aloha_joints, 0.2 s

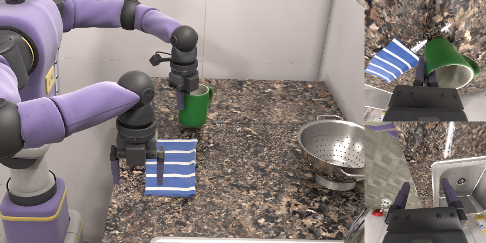R joints 103 76 -98 119 -87 90 -48, 300 -260 140, 0 0 -100, 100 1 0, 68. L joints 81 41 -83 96 80 -89 7, 382 131 84, 1 -1 -100, 74 67 0, 6. Torso joints 435. Camera 371 -963 671, 1 86 -50, 100 0 2
[1.410, 0.709, -1.447, 1.678, 1.404, -1.562, 0.120, 0.08, 1.799, 1.332, -1.714, 2.077, -1.525, 1.576, -0.835, 1.00, 0.435]

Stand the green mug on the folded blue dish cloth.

[1.411, 0.699, -1.448, 1.680, 1.399, -1.564, 0.132, 0.00, 1.799, 1.333, -1.714, 2.077, -1.526, 1.576, -0.835, 1.00, 0.435]
